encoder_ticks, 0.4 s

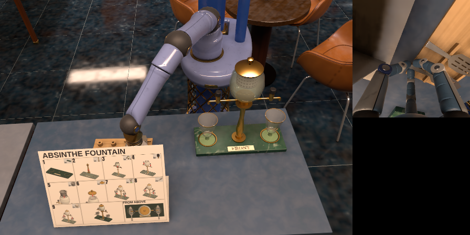R joints 11 69 -19 63 23 51 139, 614 -212 25, 0 0 -100, -99 -14 0, 8, tips 0 -10 145, 12 6 146, -12 6 146. Torso joints 589. Base. Camera 1267 106 1065, -66 -15 -74, -17 98 -5
2173,2839,1828,2767,2313,2627,3629,8,0,-10,145,12,6,146,-12,6,146,589,0,0,2048

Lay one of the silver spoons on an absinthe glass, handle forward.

2174,2850,1827,2742,2312,2639,3636,0,0,-8,145,7,4,144,-6,5,144,589,0,0,2048
